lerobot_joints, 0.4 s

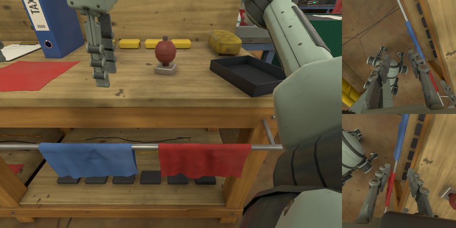R joints 118 53 -82 114 110 -107 18, 454 -201 983, 16 0 -99, 71 -69 12, 44. L joints 142 1 -125 66 -33 90 -103, 545 -33 1029, 3 3 -100, 49 -87 -2, 44. Torso joints 230. Camera 130 -62 1107, 58 -58 -57, -70 -71 0
{"right_j1.pos": 118.2, "right_j2.pos": 53.4, "right_j3.pos": -81.6, "right_j4.pos": 113.7, "right_j5.pos": 110.3, "right_j6.pos": -106.6, "right_j7.pos": 18.0, "right_grip.pos": 38, "left_j1.pos": 141.9, "left_j2.pos": 0.8, "left_j3.pos": -125.3, "left_j4.pos": 66.2, "left_j5.pos": -33.1, "left_j6.pos": 90.4, "left_j7.pos": -102.8, "left_grip.pos": 38, "t1.pos": 230.0}

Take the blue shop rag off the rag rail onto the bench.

{"right_j1.pos": 118.7, "right_j2.pos": 51.3, "right_j3.pos": -89.4, "right_j4.pos": 109.1, "right_j5.pos": 114.2, "right_j6.pos": -104.9, "right_j7.pos": 16.0, "right_grip.pos": 38, "left_j1.pos": 130.0, "left_j2.pos": -2.4, "left_j3.pos": -124.9, "left_j4.pos": 57.9, "left_j5.pos": -41.9, "left_j6.pos": 87.4, "left_j7.pos": -90.9, "left_grip.pos": 38, "t1.pos": 229.8}
